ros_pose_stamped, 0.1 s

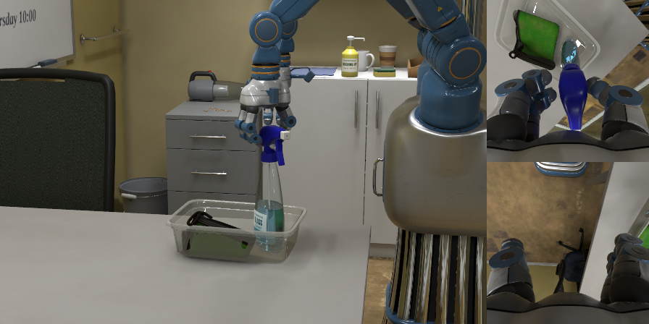R 441 75 243, 0 0 -100, 0 100 0, 115, tips 0 -72 116, 15 70 117, -15 70 117. L 422 403 258, 0 0 -100, -81 -58 0, 40, tips 0 35 116, 15 -30 117, -15 -27 118. Camera 165 2056 608, 18 -95 -24, -98 -18 -1
right_pose: {position: {x: 0.4411, y: 0.0750, z: 0.2431}, orientation: {x: 0.000, y: -1.000, z: 0.000, w: 0.000}}
right_gripper: {position: 0.1146}
right_thumb: {thumb_x: 0.0000, thumb_y: -0.0716, thumb_z: 0.1158}
right_index: {index_x: 0.0153, index_y: 0.0704, index_z: 0.1174}
right_middle: {middle_x: -0.0153, middle_y: 0.0704, middle_z: 0.1174}
left_pose: {position: {x: 0.4218, y: 0.4028, z: 0.2578}, orientation: {x: 0.889, y: -0.457, z: -0.001, w: 0.001}}
left_gripper: {position: 0.0404}
left_thumb: {thumb_x: 0.0000, thumb_y: 0.0345, thumb_z: 0.1156}
left_index: {index_x: 0.0155, index_y: -0.0296, index_z: 0.1174}
left_middle: {middle_x: -0.0152, middle_y: -0.0275, middle_z: 0.1176}

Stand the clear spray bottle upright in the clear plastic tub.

right_pose: {position: {x: 0.4411, y: 0.0750, z: 0.2432}, orientation: {x: 0.000, y: -1.000, z: 0.000, w: 0.000}}
left_pose: {position: {x: 0.4221, y: 0.4028, z: 0.2591}, orientation: {x: 0.889, y: -0.457, z: -0.001, w: 0.001}}
left_gripper: {position: 0.0497}
left_thumb: {thumb_x: 0.0000, thumb_y: 0.0398, thumb_z: 0.1155}
left_index: {index_x: 0.0155, index_y: -0.0332, index_z: 0.1174}
left_middle: {middle_x: -0.0150, middle_y: -0.0335, middle_z: 0.1176}
